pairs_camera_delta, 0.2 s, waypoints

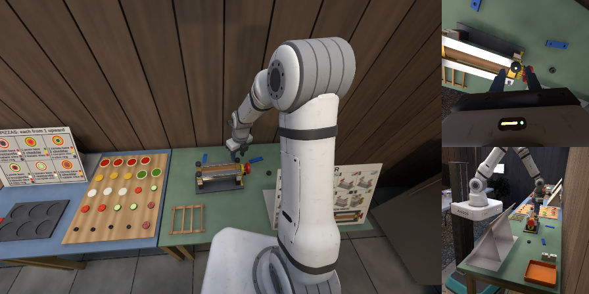R 79 43 795, 0 65 76, 84 -41 35, 42. Base. Camera 810, 0 -65 -76

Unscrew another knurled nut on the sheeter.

position x=+1 y=+13 z=+16 | base forward=+0 left=+0 turn_left=+0.0
